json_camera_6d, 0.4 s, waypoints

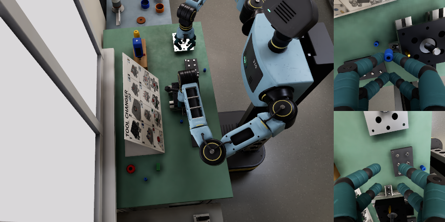R 91 -338 1364, 2 41 91, 100 6 -5, 26, tips 19 -21 131, 19 21 131, -19 21 131, -19 -21 131. L 83 -38 1242, 1 41 91, 16 -90 41, 8, tips 19 11 131, 19 -13 131, -19 -5 131, -19 6 130. Base. Camera 2106, -2 -41 -91
{"right": {"position": [0.091, -0.338, 1.364], "rotation": [0.079, -0.909, 0.410, 0.997, 0.063, -0.052], "gripper": 0.026, "thumb": [0.019, -0.021, 0.131], "index": [0.019, 0.021, 0.131], "middle": [-0.019, 0.021, 0.131], "ring": [-0.019, -0.021, 0.131]}, "left": {"position": [0.083, -0.038, 1.242], "rotation": [-0.987, -0.138, 0.077, 0.157, -0.900, 0.406], "gripper": 0.008, "thumb": [0.019, 0.011, 0.131], "index": [0.019, -0.013, 0.131], "middle": [-0.019, -0.005, 0.131], "ring": [-0.019, 0.006, 0.130]}, "base": [0.000, 0.000, 0.000]}

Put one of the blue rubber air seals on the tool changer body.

{"right": {"position": [0.092, -0.338, 1.363], "rotation": [0.090, -0.911, 0.403, 0.996, 0.075, -0.053], "gripper": 0.026, "thumb": [0.019, -0.021, 0.132], "index": [0.019, 0.022, 0.131], "middle": [-0.019, 0.021, 0.131], "ring": [-0.019, -0.020, 0.131]}, "left": {"position": [0.123, -0.089, 1.274], "rotation": [-1.000, 0.011, 0.021, -0.001, -0.912, 0.410], "gripper": 0.000, "thumb": [0.019, 0.002, 0.127], "index": [0.019, 0.001, 0.125], "middle": [-0.019, 0.007, 0.124], "ring": [-0.019, -0.006, 0.124]}, "base": [0.000, 0.000, 0.000]}
